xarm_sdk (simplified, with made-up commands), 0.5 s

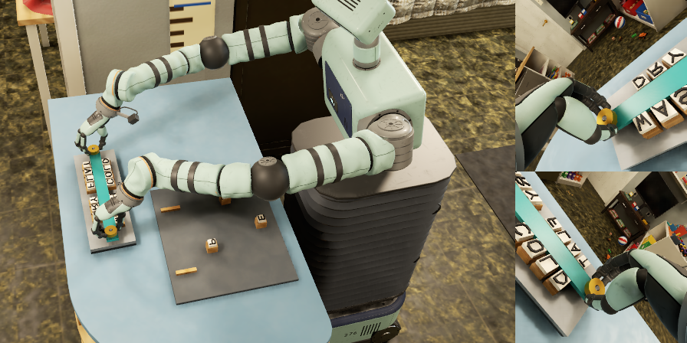R 746 -149 56, 0 0 -100, 98 20 0, 22, tips 13 23 104, 20 58 106, 4 58 106. L 741 139 55, 0 0 -100, -98 -18 0, 22, tips 12 -21 104, 20 -55 105, 4 -56 105. Base. Camera 764 1156 1308, -25 -65 -72, -96 28 8
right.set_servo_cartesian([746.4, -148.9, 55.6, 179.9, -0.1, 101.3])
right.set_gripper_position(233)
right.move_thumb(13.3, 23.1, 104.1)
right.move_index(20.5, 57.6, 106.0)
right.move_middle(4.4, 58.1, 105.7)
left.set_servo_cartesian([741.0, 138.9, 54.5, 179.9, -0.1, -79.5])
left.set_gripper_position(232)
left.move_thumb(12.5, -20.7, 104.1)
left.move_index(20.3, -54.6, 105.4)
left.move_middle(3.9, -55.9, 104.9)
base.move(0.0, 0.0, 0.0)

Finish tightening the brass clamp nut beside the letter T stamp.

right.set_servo_cartesian([735.8, -154.6, 55.8, 180.1, -0.4, 99.7])
right.set_gripper_position(76)
right.move_thumb(14.9, 43.3, 96.8)
right.move_index(17.9, 42.3, 101.3)
right.move_middle(4.4, 43.0, 99.7)
left.set_servo_cartesian([741.1, 133.8, 55.4, 179.9, -0.1, -81.0])
left.set_gripper_position(75)
left.move_thumb(15.2, -43.9, 96.2)
left.move_index(18.3, -42.4, 101.5)
left.move_middle(4.3, -44.1, 100.2)
base.move(-0.1, -0.1, 0.0)
